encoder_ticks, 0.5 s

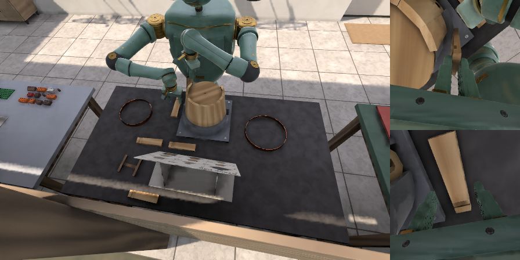R joints 93 37 -101 127 107 -97 123, 365 -123 65, -3 0 -100, -4 -100 0, 56. L joints 97 10 -67 117 -133 134 4, 343 -15 259, -1 -10 -99, -80 -60 7, 11. Torso joints 267. Base. Camera 1078 182 943, -51 -14 -85, -17 98 -6
3108,2472,893,3491,3260,947,3442,56,3154,2161,1284,3377,529,3571,2099,11,267,0,0,2048

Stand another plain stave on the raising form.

3090,2465,885,3493,3217,948,3435,56,3129,2174,1287,3359,520,3608,2146,0,267,0,0,2048
